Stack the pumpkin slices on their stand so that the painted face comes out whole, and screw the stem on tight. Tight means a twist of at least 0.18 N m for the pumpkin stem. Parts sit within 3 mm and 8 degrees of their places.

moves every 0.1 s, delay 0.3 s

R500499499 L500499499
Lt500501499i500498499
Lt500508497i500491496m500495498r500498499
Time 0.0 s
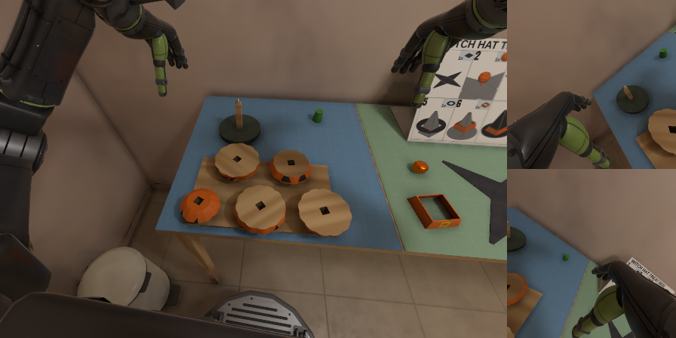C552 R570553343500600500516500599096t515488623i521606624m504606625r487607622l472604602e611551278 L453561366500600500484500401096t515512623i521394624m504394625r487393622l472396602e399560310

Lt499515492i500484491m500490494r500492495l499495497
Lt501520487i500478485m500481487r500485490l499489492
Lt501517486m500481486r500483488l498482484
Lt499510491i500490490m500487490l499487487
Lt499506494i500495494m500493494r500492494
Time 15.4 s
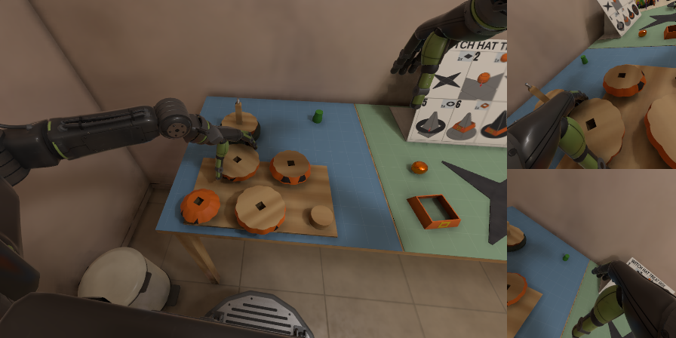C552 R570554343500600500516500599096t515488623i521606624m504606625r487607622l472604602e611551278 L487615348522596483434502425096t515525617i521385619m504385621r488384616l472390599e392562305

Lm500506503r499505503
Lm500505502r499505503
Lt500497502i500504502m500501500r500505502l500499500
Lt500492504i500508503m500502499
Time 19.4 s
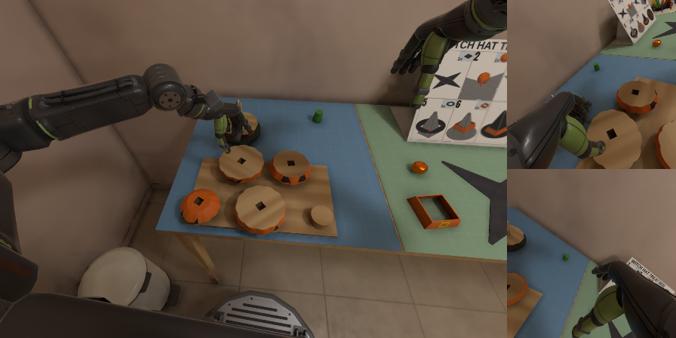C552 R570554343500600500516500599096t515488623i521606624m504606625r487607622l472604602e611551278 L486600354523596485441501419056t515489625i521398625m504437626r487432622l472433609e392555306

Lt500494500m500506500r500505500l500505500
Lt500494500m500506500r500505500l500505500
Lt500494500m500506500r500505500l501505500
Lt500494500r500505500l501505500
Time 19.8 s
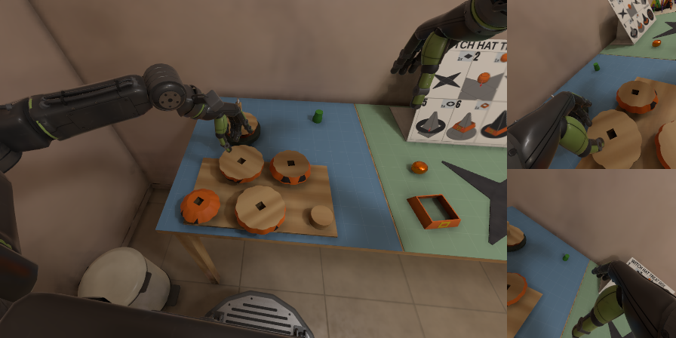C552 R570554343500600500516500599096t515488623i521606624m504606625r487607622l472604602e611551278 L486600354523596485441501419047t515483625i521398625m504443626r487438622l472439609e392555306

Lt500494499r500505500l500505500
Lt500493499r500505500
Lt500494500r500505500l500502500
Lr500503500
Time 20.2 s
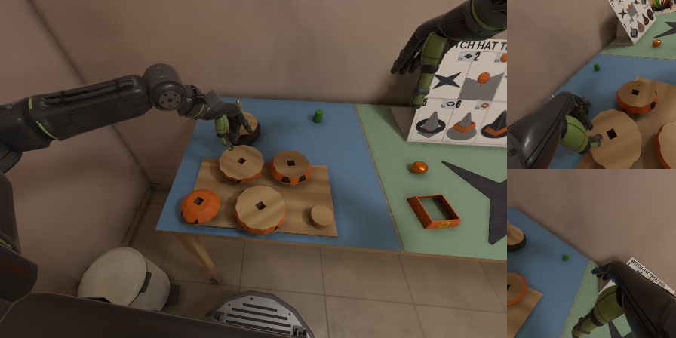C552 R570554343500600500516500599096t515488623i521606624m504606625r487607622l472604602e611551278 L486600354523596485441501419037t515475625i521398625m504449626r487445622l472445609e392555306

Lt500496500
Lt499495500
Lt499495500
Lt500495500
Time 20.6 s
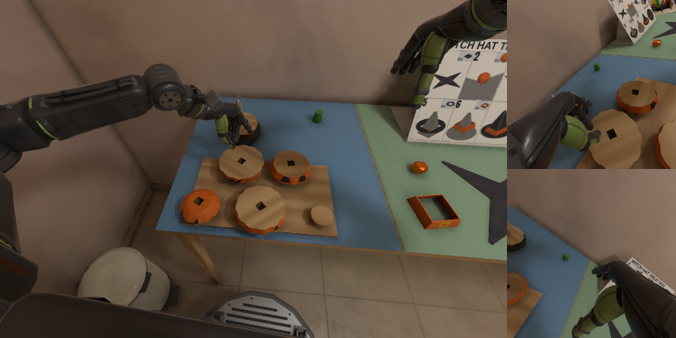C552 R570554343500600500516500599096t515488623i521606624m504606625r487607622l472604602e611551278 L486600354523596485441501419031t516469625i521398625m504449626r487449622l472447609e392555306

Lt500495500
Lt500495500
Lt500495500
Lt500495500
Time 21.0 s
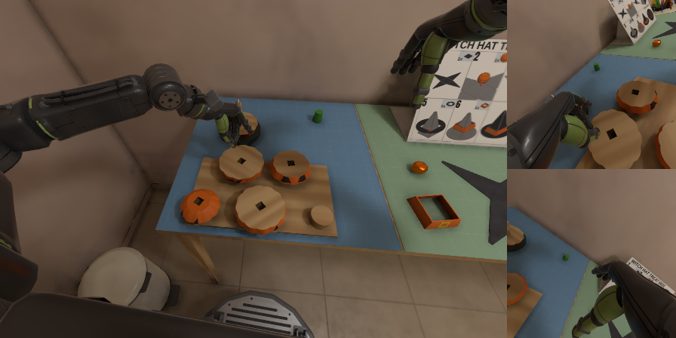C552 R570554343500600500516500599096t515488623i521606624m504606625r487607622l472604602e611551278 L486600354523596485441501419025t515463625i521398625m504449626r487449622l472447609e392555306

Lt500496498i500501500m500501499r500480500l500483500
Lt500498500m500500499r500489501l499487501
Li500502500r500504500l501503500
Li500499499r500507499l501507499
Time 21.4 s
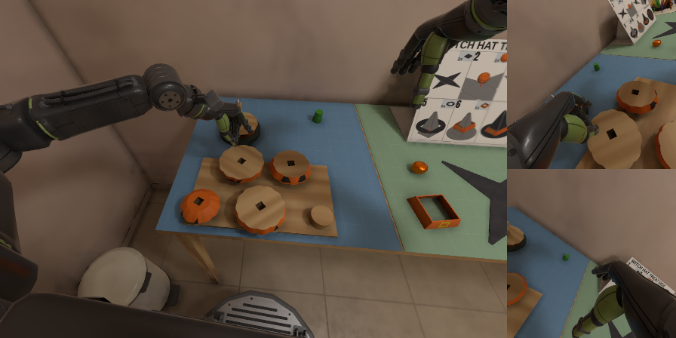C552 R570554343500600500516500599096t515488623i521606624m504606625r487607622l472604602e611551278 L486600354523596485441501419019t515458624i521399626m504449626r487445622l472444610e392555306

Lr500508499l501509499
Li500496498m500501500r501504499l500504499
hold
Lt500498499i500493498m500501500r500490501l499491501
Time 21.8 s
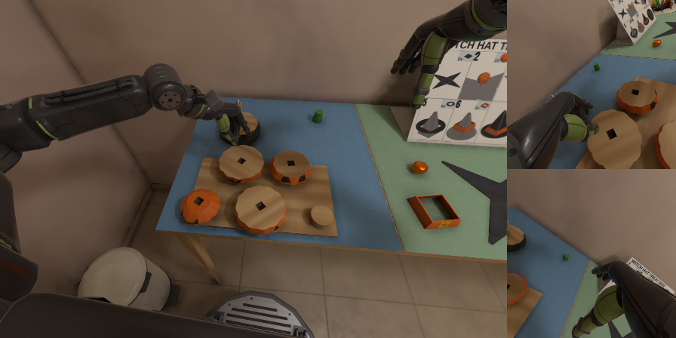C552 R570554343500600500516500599096t515488623i521606624m504606625r487607622l472604602e611551278 L486600354523596485441501419016t515458625i521405627m504449625r487445622l473444609e392555306

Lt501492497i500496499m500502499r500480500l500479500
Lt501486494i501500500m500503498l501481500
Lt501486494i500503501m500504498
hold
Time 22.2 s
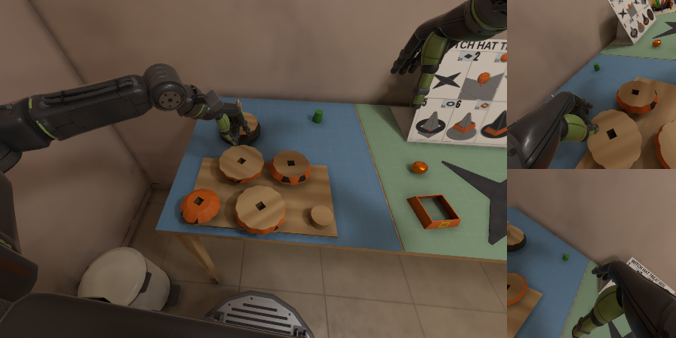C552 R570554343500600500516500599096t515488623i521606624m504606625r487607622l472604602e611551278 L486600354523596485441501419015t516456624i520403627m504449625r487438622l471437610e392555306

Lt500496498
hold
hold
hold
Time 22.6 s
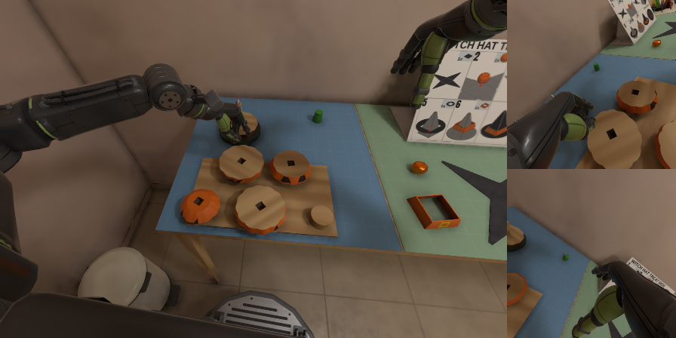C552 R570554343500600500516500599096t515488623i521606624m504606625r487607622l472604602e611551278 L486600354523596485441501419000t517443619i521406628m504452624r488428621l473426609e392555306

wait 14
L501500496t499500500
L503503493t499507502i500505500m500496500
L506507488t498525506i500504500m499478504r500493500l500493500
L509510485500501500500t498530505i500521498m499482502r500501500l500498501
L507508487t499534504i501506498m500474501r500490500l500491500
L504504492t499538501i501491498m501470499r500481500l500483497
L502501496t500536500i500475499m501462500r500470501l499475492
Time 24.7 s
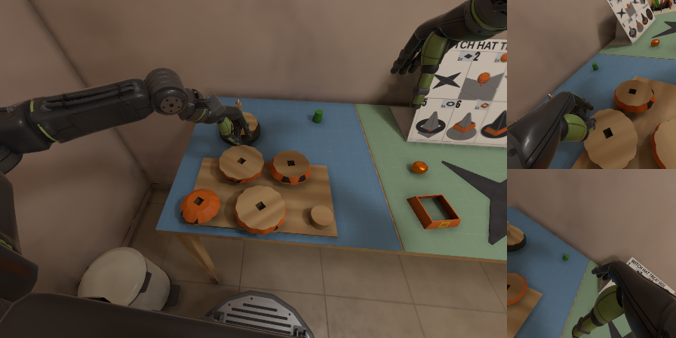C552 R570554343500600500516500599096t515488623i521606624m504606625r487607622l472604602e611551278 L488603349523596485441501419023t516463624i520414628m503436627r488424622l473421610e393557306

Lt500537494i500466491m500464494r500465493l500476489
Lt502529490i500473488m500473490r500471489l500478486
L499499499t502521489
Lt499511493i500492493m500490494l500491493
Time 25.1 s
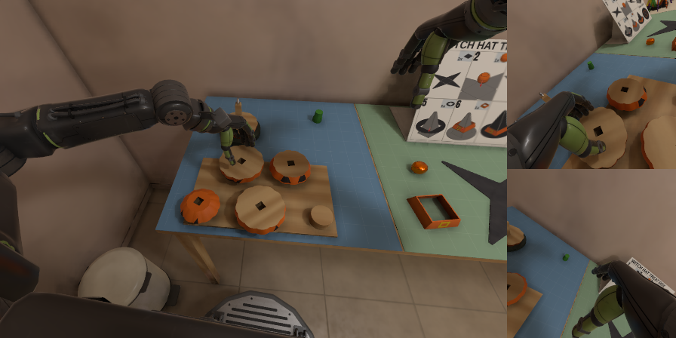C552 R570554343500600500516500599096t515488623i521606624m504606625r487607622l472604602e611551278 L490604347523596485441501419087t515502625i521400626m504401627r488401623l472401605e393558306

Lt497505497l499496496
L500501499t498502499
L500505498501501499500
L500513498
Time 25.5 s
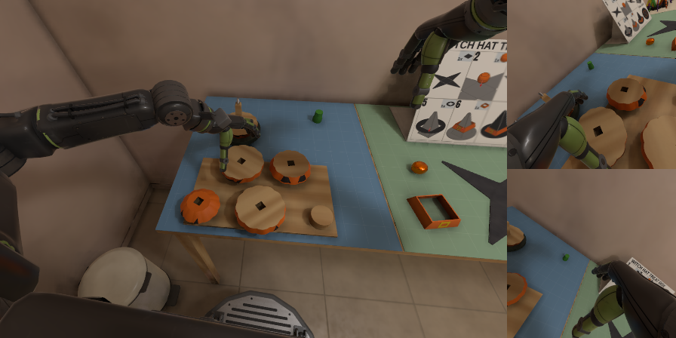C552 R570554343500600500516500599096t515488623i521606624m504606625r487607622l472604602e611551278 L489604347523596485441501419096t516528614i521379615m504379616r488378612l472383593e393558306

L500521499t500500499
L501522500e503507501
L500517500
L499509499t500495504i500505504m500505504r500506504l500506505
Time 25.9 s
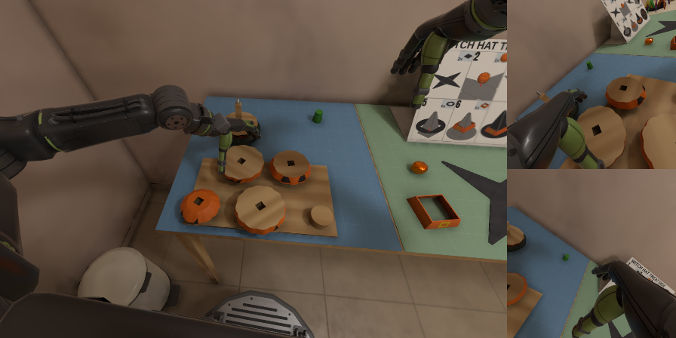C552 R570554343500600500516500599096t515488623i521606624m504606625r487607622l472604602e611551278 L489608347523596485440502420096t515529614i521378614m504378615r488377612l472383593e393560306

L499504499
L499500499t501496503i500506504m500506504l500505504
Li500506504m500506504r500505503l500509506
Lt500503497i500506504m500506504r500505503
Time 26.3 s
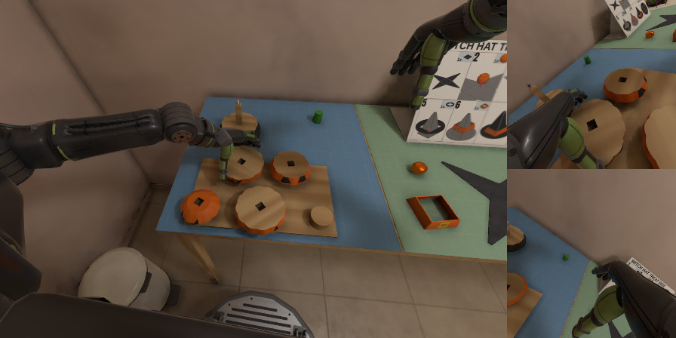C552 R570554343500600500516500599096t515488623i521606624m504606625r487607622l472604602e611551278 L489616347523596485440502420096t515526615i521380616m504380617r488380614l472387596e393562305

Li500502501m500506503
Li500500499m500506503r500504503l500504502
Lm500506503r500504503l500504502
Lt500499500i500501500m500501500r500506503l500497499
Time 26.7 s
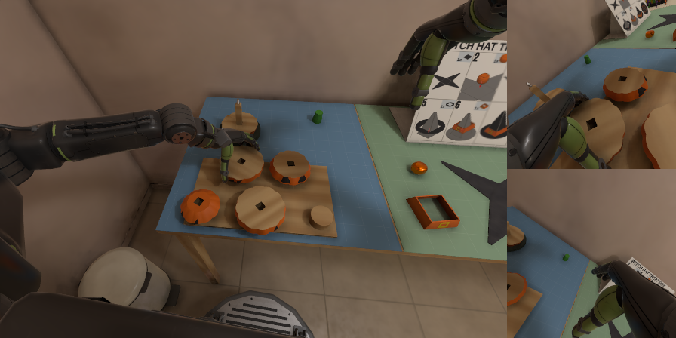C552 R570554343500600500516500599096t515488623i521606624m504606625r487607622l472604602e611551278 L489616347524596485440503420096t515526615i521386620m504388623r488387618l472398604e393562305

Lt500494503i500504502m500501499l500495497
Lt501489505i500507503m500502499
Lt501487506i500508504m500505501
Lt500490504m500507501
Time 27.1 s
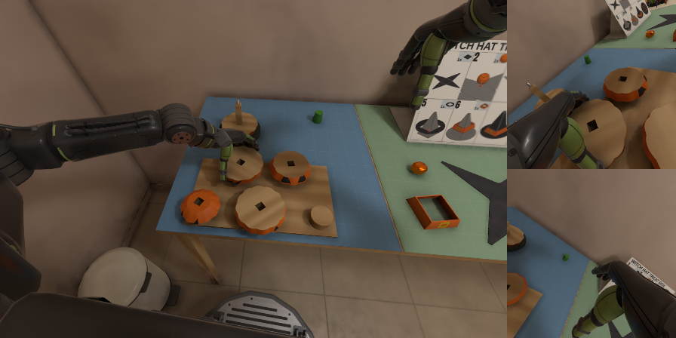C552 R570554343500600500516500599096t515488623i521606624m504606625r487607622l472604602e611551278 L489616347524596485440502420096t514527614i521386619m504391624r488392621l472399604e393562305

Lt498492503i499510504m500509502r500504501l499498499
L500497499i499511504r500503501
L500495499t496494502m501510502
L501493498r500504501
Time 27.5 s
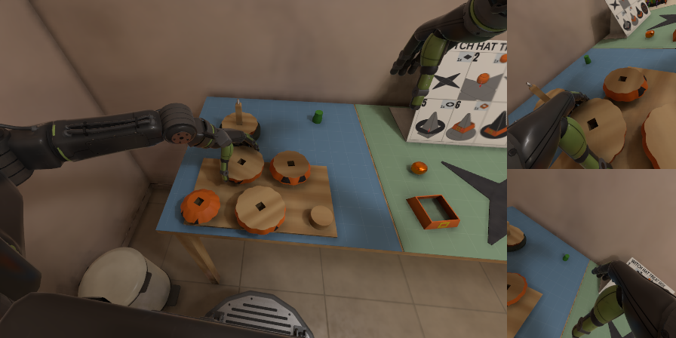C552 R570554343500600500516500599096t515488623i521606624m504606625r487607622l472604602e612551278 L489616347524596485440502420096t517520618i521386620m503389623r488393621l473399604e393562305

L501492498
L500493499
L499495499t497494501
L500497499
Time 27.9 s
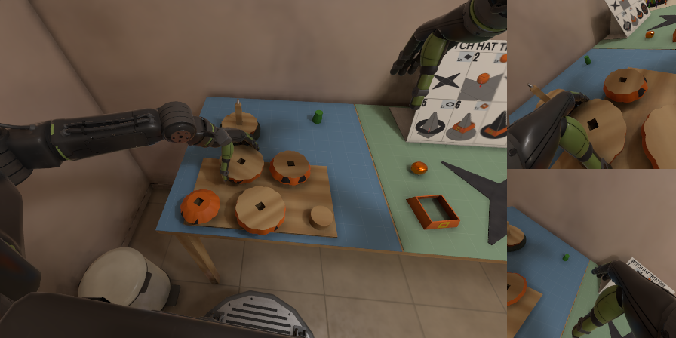C552 R570554343500600500516500599096t515488623i521606624m504606625r487607622l472604602e611551278 L490614347523596485440502420096t515521618i521388621m503390624r487394622l472398604e393562305

L500498499
hold
hold
L500494499t498495502r501503501
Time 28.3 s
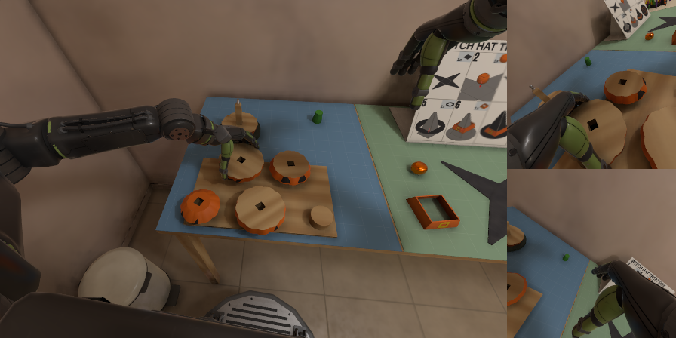C552 R570554343500600500516500599096t515488623i521606624m504606625r487607622l472604602e611551278 L489613347524596485440502420096t515521618i521388621m503391624r487394622l472398604e393561305

L500488500
L499479500
L498472502500499500500
L498468513500494500500
L498466525500490499500
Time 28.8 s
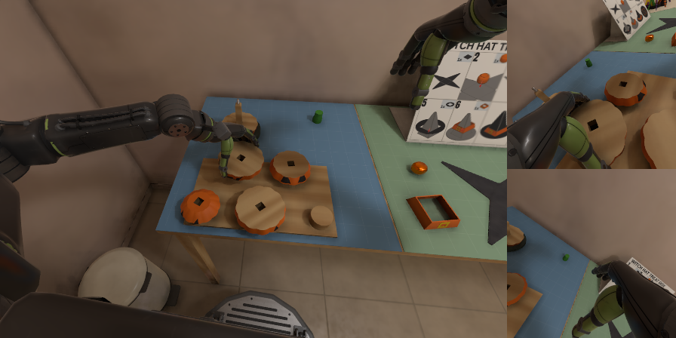C552 R570554343500600500516500599096t515488623i521606624m504606625r487607622l472604602e611551278 L489607347524596486440503420096t515523617i521389621m503391624r488395622l472398604e392559305

L497468534500487498500e510487509
L495472540500485498500e512487510
L496478543500485498500e515489512
L497484545500485499500
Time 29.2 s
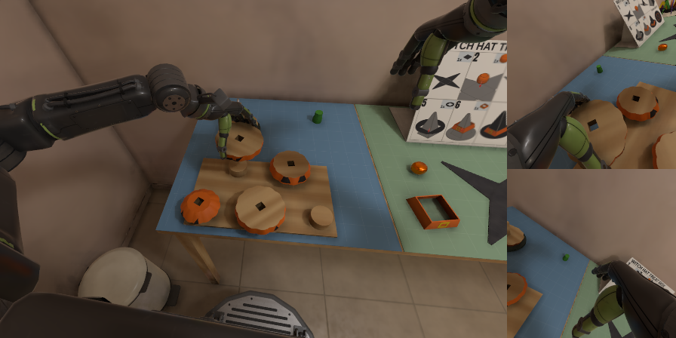C552 R570554343500600500516500599096t515488623i521606624m504606625r487607622l472604602e611551278 L488595357527596488451503413096t515523617i521389621m503391624r488395622l472398604e394554308

L497492546500486499500
L498496546500487498500
L498500540500489499500
L498500532501491499500t499494502i498507502m502508502
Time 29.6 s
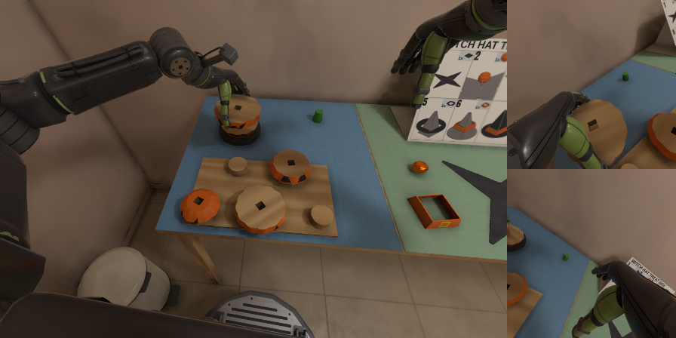C552 R570553343500600500516500599096t515488623i521606624m504606625r487607622l472604602e611550278 L487587377531595494471503404096t515523617i521389621m503391624r488395622l472398604e402550313

L498499521501494499500
L499499512501496500500
hold
L500499500
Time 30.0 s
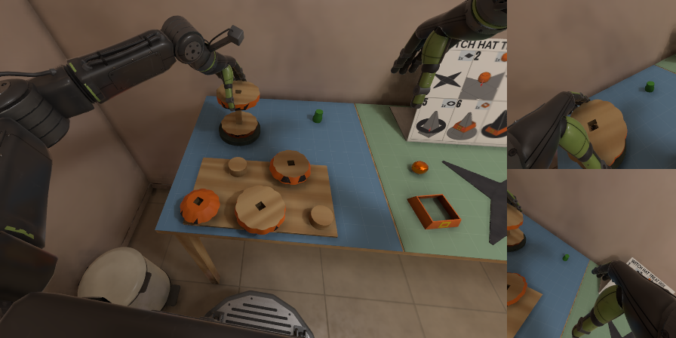C552 R570553343500600500516500599096t515488623i521606624m504606625r487607622l472604602e611550277 L487588392533594497484503401096t515523617i521389621m504391625r488395622l472398604e410551317

hold
hold
L499502499
L498506500
L497512500
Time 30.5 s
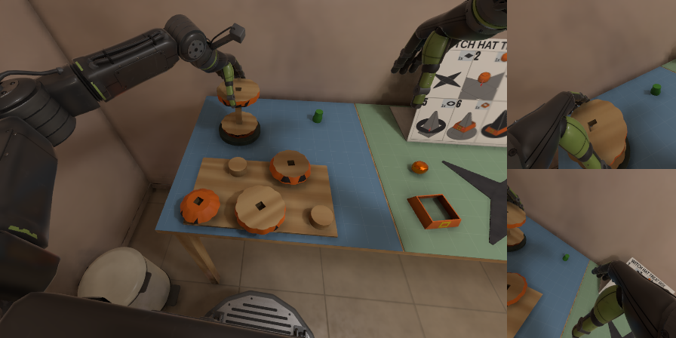C552 R570553343500600500516500599096t515488623i521606624m504606625r487607622l472604602e611551278 L487588393533595499486503401096t515523617i521389621m504391625r488395622l472398604e411551317

L497516501e500505500
L498516500
L498513499
L499515498
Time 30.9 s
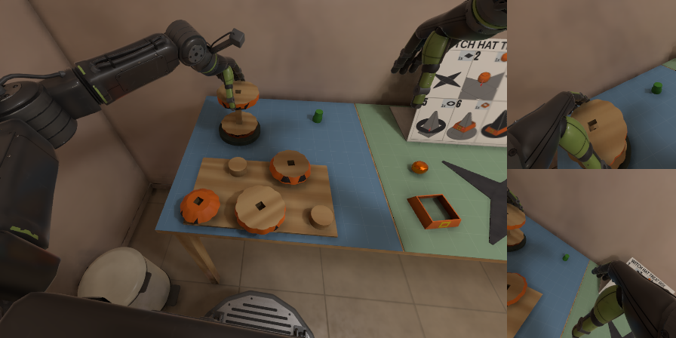C552 R570553343500600500516500599096t515488623i521606624m504606625r487607622l472604602e611550278 L486593394533595499486503401096t515523617i521389621m504391625r488395622l472398604e411553317

L499522499
L500523500
L500524500
L499524500501499500500
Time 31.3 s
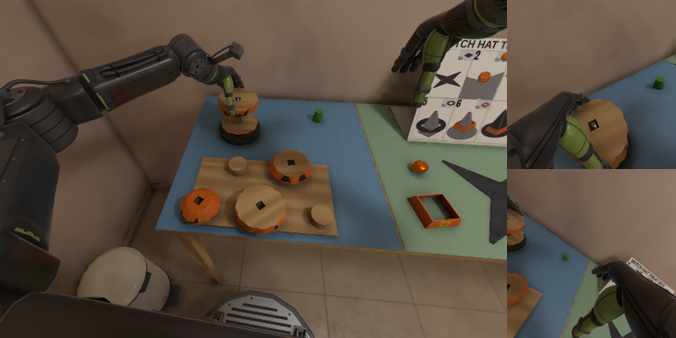C552 R570553343500600500516500599096t515488623i521606624m504606625r487607622l472604602e611550278 L486599394533595498486503401096t516523617i521389621m504392625r488395622l472398604e411556317

L499522500
L499516500
L500509500500500500500
L500503500
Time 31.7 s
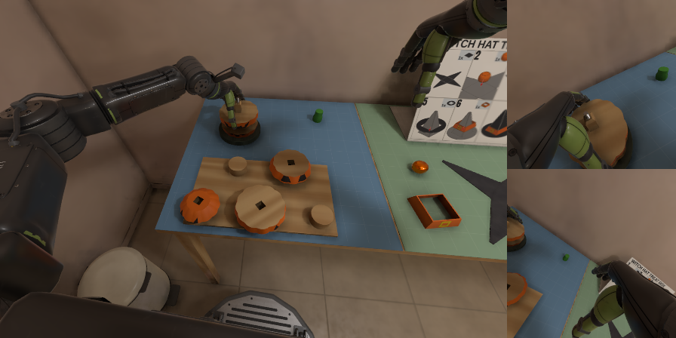C552 R570553343500600500516500599096t515488623i521606624m504606625r487607622l472604602e611550278 L486610394533595499487504401096t516523617i521389621m504392625r488395622l472398604e411561317

hold
Lt496493502i499507502m500508501r500503501
hold
Lt501495503i500505502m500506501r500502501
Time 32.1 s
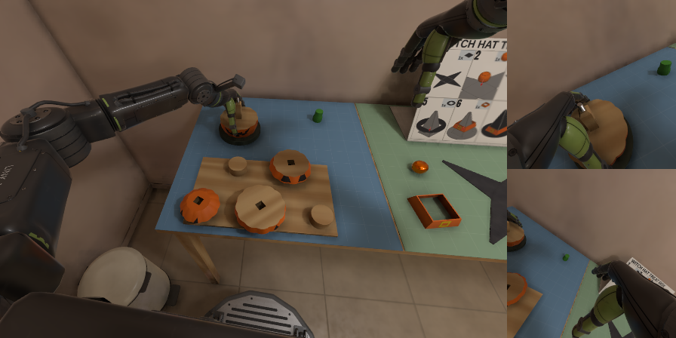C552 R570553343500600500516500599096t515488623i521606624m504606625r487607622l472604602e611550278 L486613394532595499486504401096t516523617i521390621m504392625r488396622l472398604e412562317

L499501500t498498501i500502501m501502501r500501500l500499500e502497501
Lt499501499i500499499m501499499r500499499
L500500500t499502498i499497498m500496498r500496498l500498499
L500498499t501504497i499494496m500495497r500495497l500496498
L500492500t499508494i500489492m500488491r500487492l499483487
L499484500t497506494i500491494
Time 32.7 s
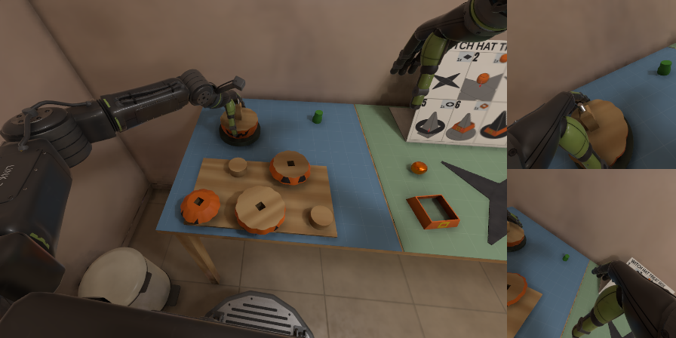C552 R570554343500600500516500599096t515488623i521606624m504606625r487607622l472604602e611551278 L486615394532595499486504401096t517525616i521388620m504390624r488394622l472397603e412563317

L499471499t498502497m500491493r500491494
L499459497t500497502r500493496
L502450492t501497502r500495497
L504449485500499501500t500499501e496475500
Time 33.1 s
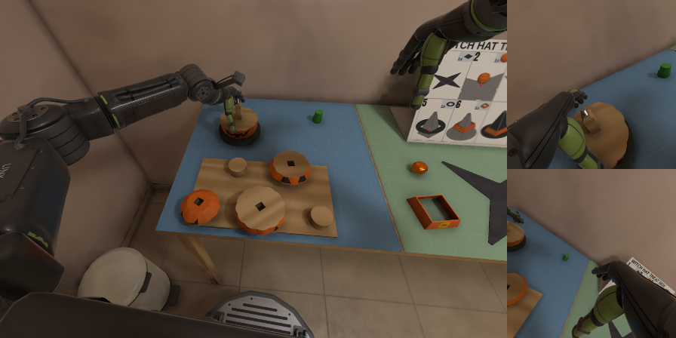C552 R570554343500600500516500599096t515488623i521606624m504606625r487607622l472604602e611551277 L486608394532595499487504401096t514533610i521378613m504379615r488382614l471381591e411560317

L506462469500498503500t500499500e491478497
L509479454500498504500t500499501e488486494
L511495446499497504500e489492494
L511502445499497504500
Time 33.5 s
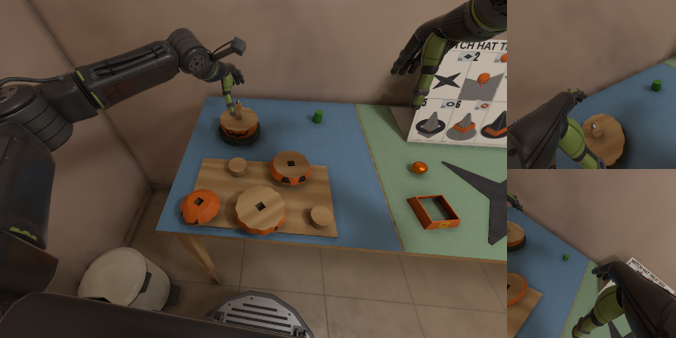C552 R570554343500600500516500599096t515488623i521606624m504606625r487607622l472604602e611551277 L487589387531595500488504401096t515530612i521377613m504377614r488377611l471380590e408550316

L511507447499497504500
L511511449499496505500l500501501
L513514450499496505500i500501501m500501501
L515515450499496505500e517500509
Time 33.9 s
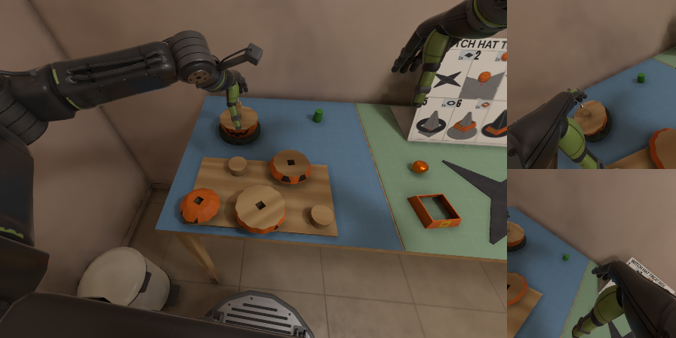C552 R570553343500600500516500599096t515488623i521606624m504606625r487607622l472604602e611550278 L492589362524597502494504400096t515529613i521377613m504377614r488377611l471380590e404547314

L514516448499496505500e521501511
L512515447500497506500t500499500i500501500e526503512
L512515447500497506500e532504514
L512516449499496505500e538506513
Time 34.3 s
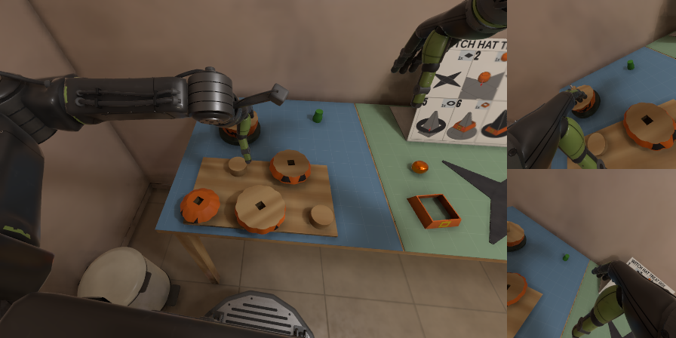C552 R570555343500600500516500599096t515488623i521606624m504606625r487607622l472604602e611552278 L497597340517598503500503400096t515529613i521378614m504378615r488377611l471381591e410550317

Re500500501 L510514452499496505500i500499500e541499512
L508513456499497505500e543487509
L505510467499498503500e535481505
L502506479499498502500e523483502
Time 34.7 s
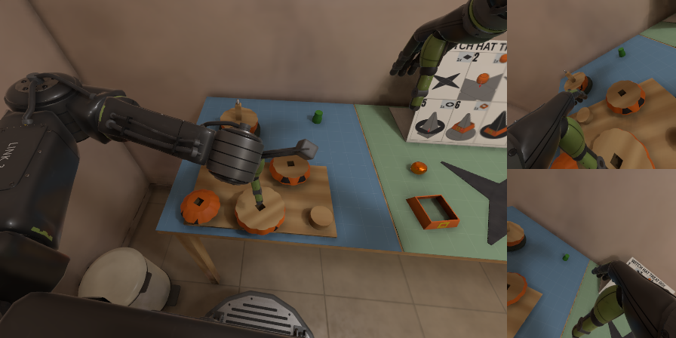C552 R570554343500600500516500599096t515488623i521606624m504606625r487607622l472604602e611551278 L500602322510599504505504400096t515528613i521379614m504378615r488377611l471381591e426550322

L500503490e511490501
hold
hold
hold
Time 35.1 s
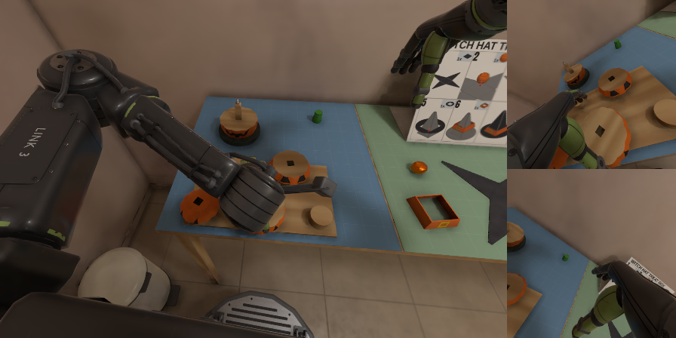C552 R570554343500600500516500599096t515488623i521606624m504606625r487607622l472604602e611550278 L502605312507600504508503400096t515528613i521378614m504378615r488377611l471381591e436543324

hold
hold
L499502498e501498500
L499506498e503496500
L500512498e506496500
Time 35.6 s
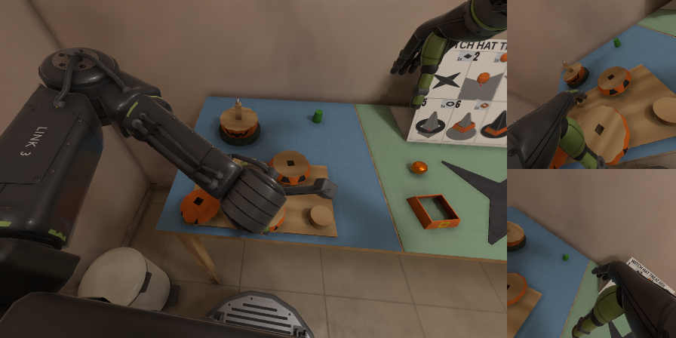C552 R570554343500600500516500599096t515488623i521606624m504606625r487607622l472604602e611550278 L502605312507600503508503400096t515528613i521378614m504378615r488377611l471381591e437543324

L500517500501501500500e505502501
L500520500e505509501
L499519499
L499514499
